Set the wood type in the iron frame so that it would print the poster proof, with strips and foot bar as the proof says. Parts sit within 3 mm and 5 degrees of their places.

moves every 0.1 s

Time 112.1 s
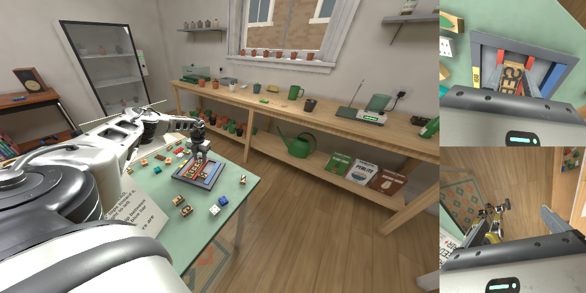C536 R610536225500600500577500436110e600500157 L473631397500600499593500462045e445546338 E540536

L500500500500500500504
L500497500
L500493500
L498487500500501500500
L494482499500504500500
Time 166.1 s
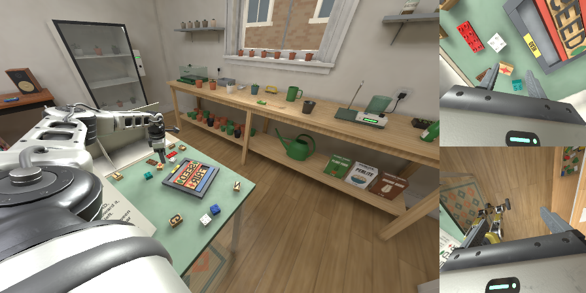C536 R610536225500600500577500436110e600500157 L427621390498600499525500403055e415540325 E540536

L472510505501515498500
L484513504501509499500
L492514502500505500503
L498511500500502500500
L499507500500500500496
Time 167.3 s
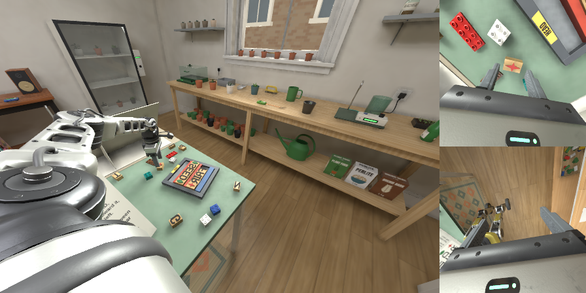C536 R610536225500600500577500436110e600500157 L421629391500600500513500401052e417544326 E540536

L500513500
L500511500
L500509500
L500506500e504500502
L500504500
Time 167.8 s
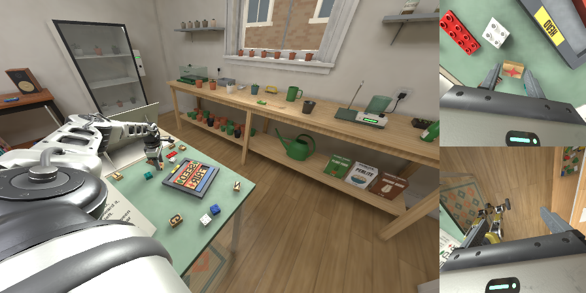C536 R610536225500600500577500436110e600500157 L421634391500600500512500401051e419546327 E540536

hold
hold
L500499500500500500460
L500499500500500500460
L500500500500500500460
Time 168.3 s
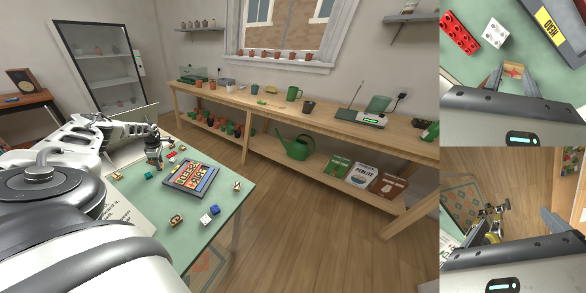C536 R610536225500600500577500436110e600500157 L421634391500600500512500401041e419546327 E540536

L500500500500500500490
L500500500500500500490
L500500500500500500490
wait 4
L500496500
L501491500
L501483500
L503478500500498500500
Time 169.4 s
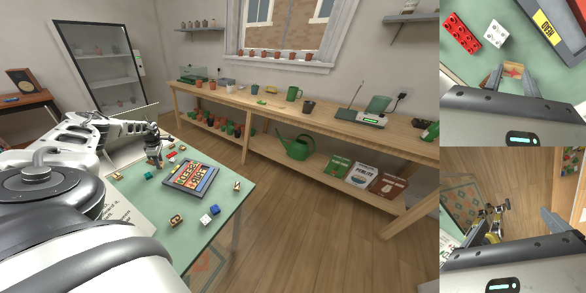C536 R610536225500600500577500436110e600500157 L421631391500600500511500401041e418544326 E540536

L510475499500494500500
L519477498500490500500
L530483498500485500500
L539491498500480500500
L547497497500476500500
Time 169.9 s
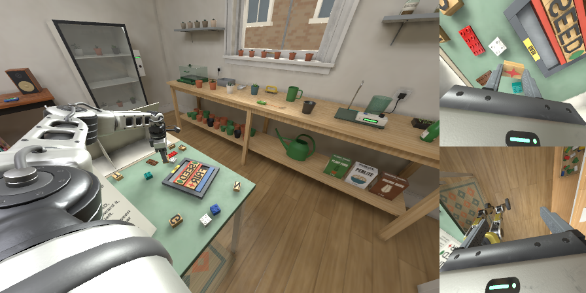C536 R610536225500600500577500436110e600500157 L433621391500600500533500406041e415540326 E540536

L551499497499474500500
L553500497500474500500
L553500497500474500500
L553500497500473500500
L552500497500473499500e526502513
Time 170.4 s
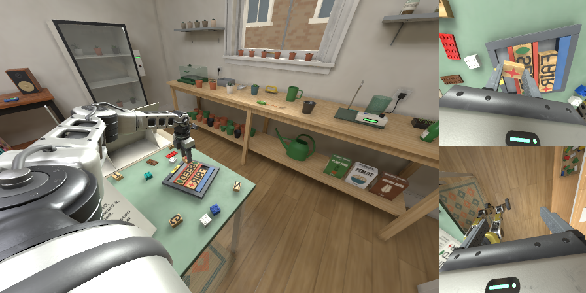C536 R610536225500600500577500436110e600500157 L461620389499600500573500432041e425542331 E540536

L548502497500476499500
L541505498500479500500
L530508498500484500500
L520508499500489500500
L510507499
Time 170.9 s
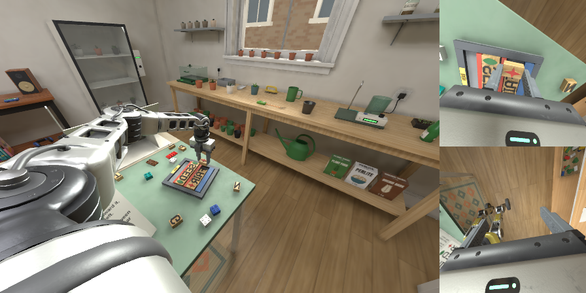C536 R610536225500600500577500436110e600501157 L480624388500600499592500460041e437545336 E540536

L503506499501498500500
hold
L500501500500500500500
hold
hold
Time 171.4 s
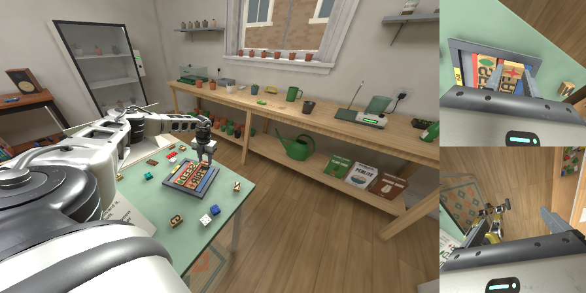C536 R610536225500600500577500436110e600501157 L481625388500600500592500462041e438546336 E540536

hold
L500505500499500500500
L501509500498500501500
L501509500
L500506499
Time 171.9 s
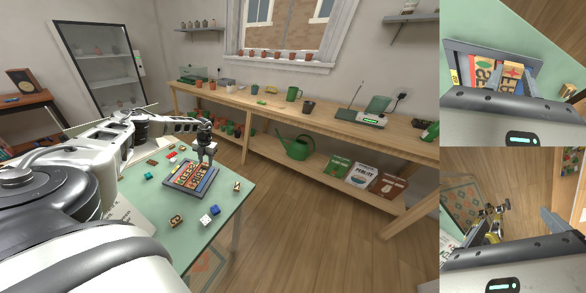C536 R610536225500600500577500436110e600500157 L482628388499600498592500462041e440547336 E540536

L498503498
L498501497
L498500496
L499500496
L499502498
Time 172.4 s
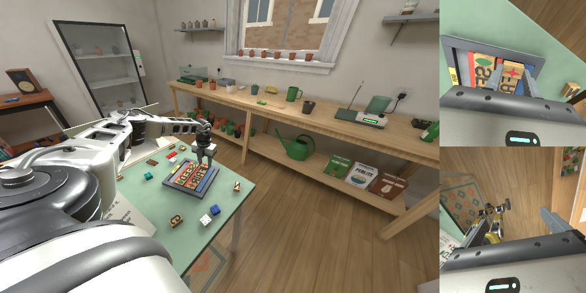C536 R610536225500600500577500436110e600501157 L481629386499600498592500462041e438547336 E540536

L499504499
L500505500
L500506501
L500504500
hold
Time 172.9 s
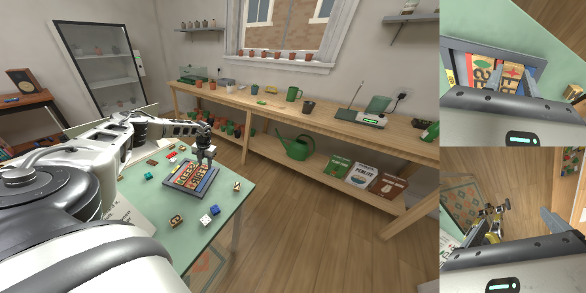C536 R610536225500600500577500436110e600500157 L481631386499600498592500462041e439548336 E540536

L500500500
hold
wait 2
L500500500499501500515
L500500500499501500504
L500498500500500500500
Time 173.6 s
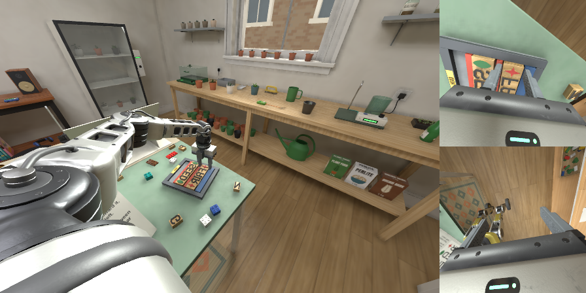C536 R610536225500600500577500436110e600501157 L481631386499600497592500461045e440548336 E540536

L500494500
L498487499500498500500
L494481497500496500500
L485479494500490500500
L475482488499482500500
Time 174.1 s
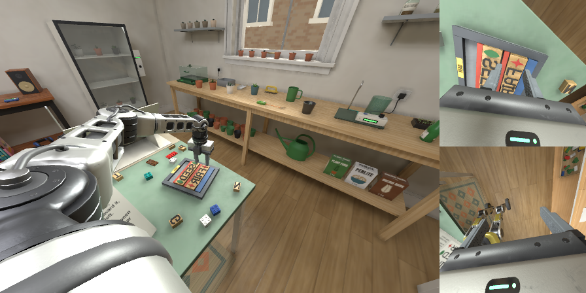C536 R610536225500600500577500436110e600501157 L476623384499600498596500472045e434545335 E540536

L465488483499475500500
L456494479498469500500
L451499477498466500504
L449500477498464500500
L449501477498464500500
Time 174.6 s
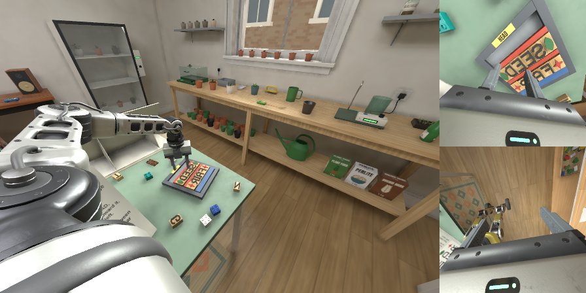C536 R610536225500600500577500436110e600501157 L452621373502600495595500531049e413539324 E540536

L449500477498464499500
L450500477498464499500
L450500477498464499500e472488468
L450500477498465499500e474489466
L450499477499465499500e478491467
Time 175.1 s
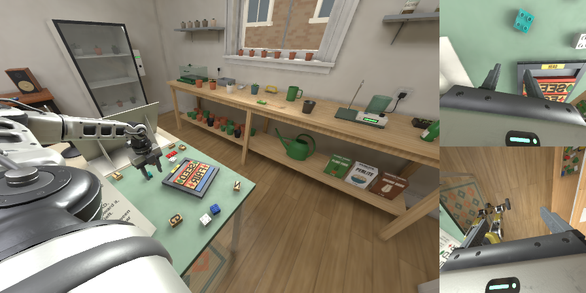C536 R610535225500600500577500436110e600500157 L428620361506600495561500579049e397531307 E540536

L450499478499464499500
L449500477499464498500
L448500478499464498504
L448500478500465499500
L449500478500465499500e491493472
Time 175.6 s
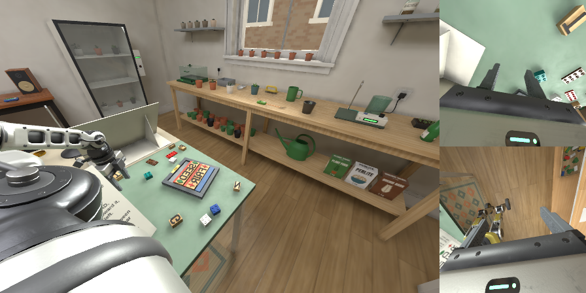C536 R610536225500600500577500436110e600500157 L401620349511599500499500600053e389525290 E540536

L450500477500464498500e492496472
L450500477500464498500e493500473
L449500477500465499500
L448500478501465499500
L447500478501464499500
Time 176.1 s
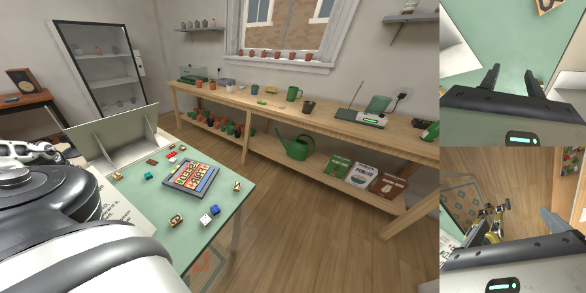C536 R610536225500600500577500436110e600500157 L371620336511599510432500574053e386524277 E540536

L448500478501465499500e498505483
L450500478501466500500e498507486
L455502480501469500500e498509492
L462506484501474500500e499512495
L473511489501482500500e499514500
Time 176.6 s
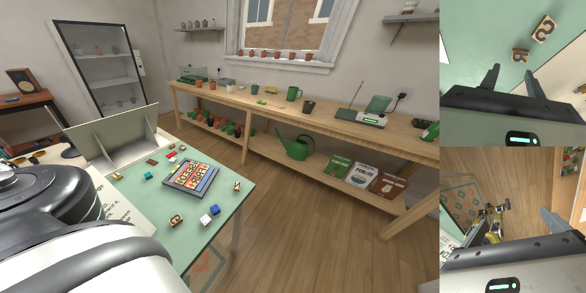C536 R610536225500600500577500436110e600500157 L347622326505599516404500526053e385529271 E540536

L485514493500490500500
L493513497500495501500
L498510500
L500506501
hold
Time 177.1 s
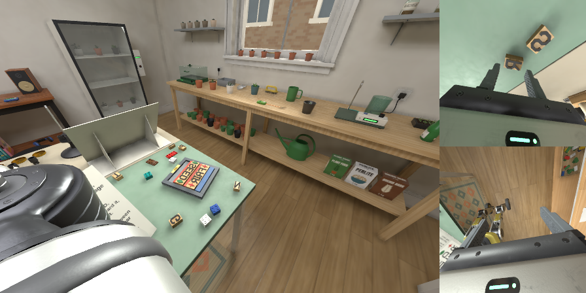C536 R610536225500600500577500436110e600500157 L345627325503598517402500520053e385533272 E540536

hold
hold
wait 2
L500506500500499500503
L500512500
L500513501500499499497
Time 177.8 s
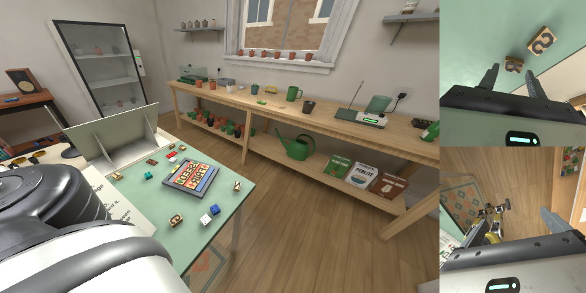C536 R610536225500600500577500436110e600500157 L345630325503599517402500519054e385535273 E540536

L500511501
L500509500500500500500
L500506500
L500503500
hold
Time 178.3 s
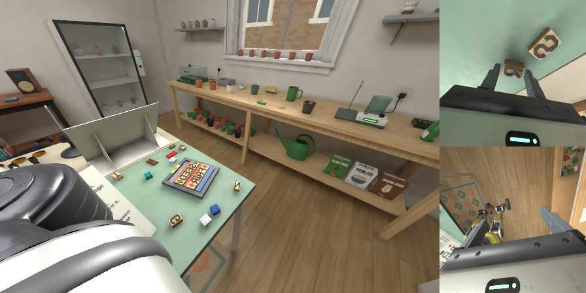C536 R610536225500600500577500436110e600500157 L345634325503599517402500519051e385539274 E540536

hold
L500500500500500500460
L500500500500500500460
L500500500500500500460
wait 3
L500495500
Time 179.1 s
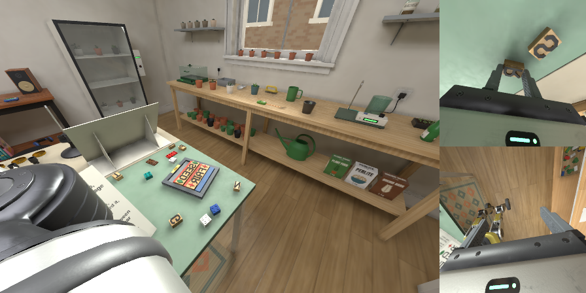C536 R610536225500600500577500436110e600500157 L345633325503599517402500519041e385539274 E540536

L500489500
L502481501500502500500
L506475503500505500500
L514475508500512500500
L523479513500521500500e500486496
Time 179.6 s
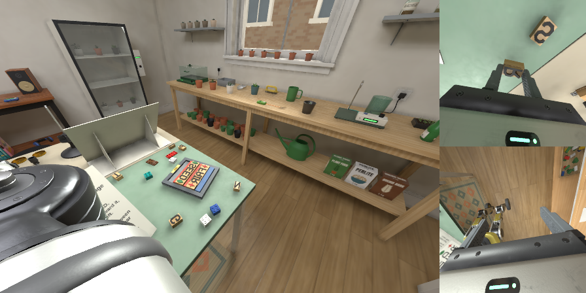C536 R610536225500600500577500436110e600500157 L349623327505599516405500531041e385530272 E540536

L535487520500532500500
L544494525500539499500
L550499528500543499500
L551501528500545500500e503502518
L551500527500546500500e503506522
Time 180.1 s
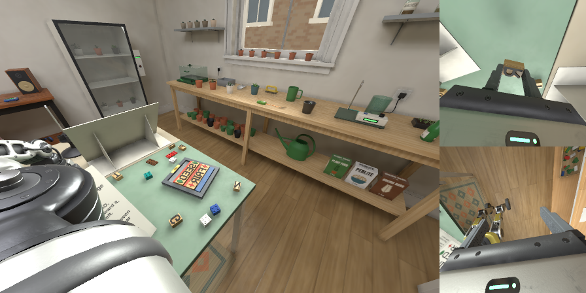C536 R610535225500600500577500436110e600500157 L373620341515599508452500588041e386527278 E540536

L550500527500546499500
L550500527500545499500
L550500527500545500500
L550500527500545500500e512507533
L549500526500545500500e514510535
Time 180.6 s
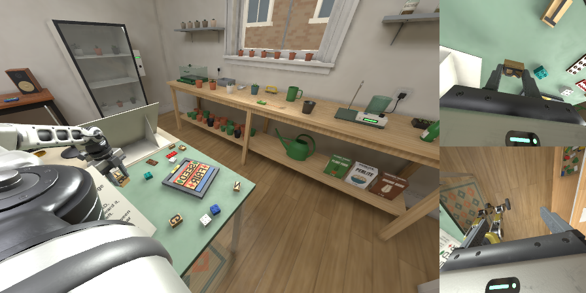C536 R610536225500600500577500436110e600500157 L400620355516598494534500594041e390530294 E540536

L548500527500546500500e518509536
L548500528500546500500
L548500528500545500500
L548500527500545500500
L548500528501545500500
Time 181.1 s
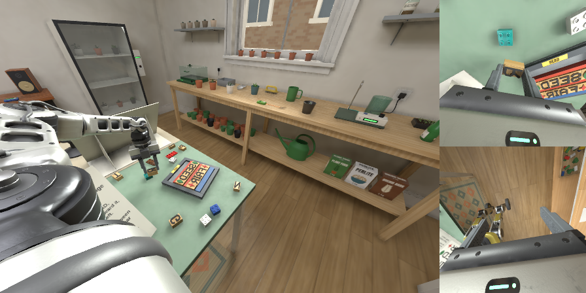C536 R610536225500600500577500436110e600500157 L425620370506598483593501537041e403535314 E540536

L547501528501545499500
L545501527500543500500
L541502525500539500500
L533505520500531500500
L522508514500522500500e526504514
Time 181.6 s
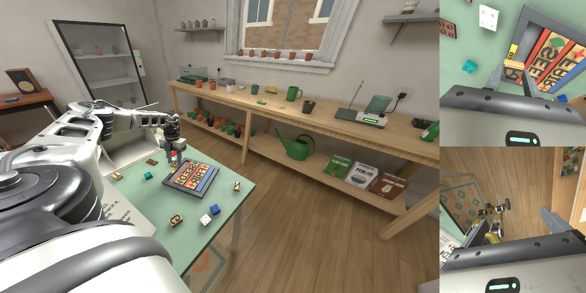C536 R610536225500600500577500436110e600500157 L446622383494598483595500469041e422540330 E540536

L512508508501512500500e516502509
L505506504501505499500
hold
L500501500500500500500
L500500500
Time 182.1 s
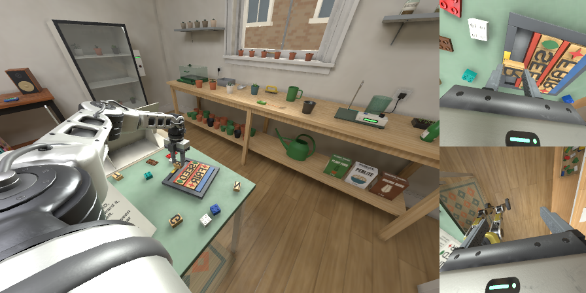C536 R610536225500600500577500436110e600500157 L448624384493598484592500462041e427540332 E540536

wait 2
L500501501
L500503502499500500500
L500506502
L500508501
L500507501
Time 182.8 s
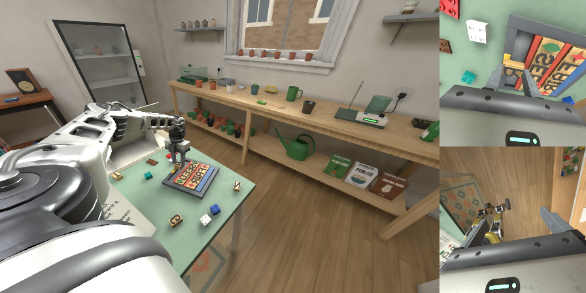C536 R610536225500600500577500436110e600500157 L448626385493598483592500462041e429542333 E540536

L501505500
L503503499
L504501498
L505500498
L505500498
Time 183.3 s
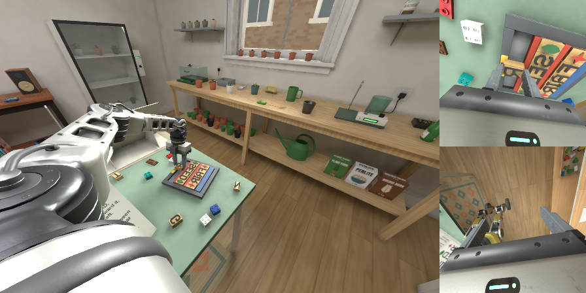C536 R610536225500600500577500436110e600500157 L450628384493598483592500462041e429542333 E540536

L506500498
L506500498
L504501498
L501503499
L500506500
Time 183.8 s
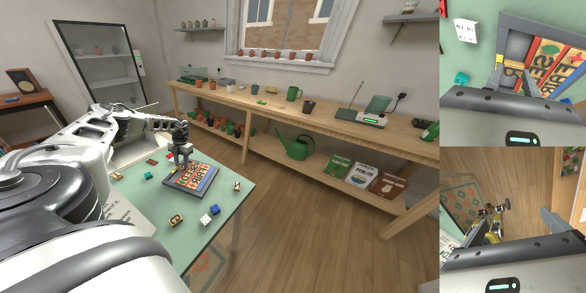C536 R610536225500600500577500436110e600500157 L452628383493598483592500462041e430543333 E540536

L499507501
L499505501
hold
L500501500
hold
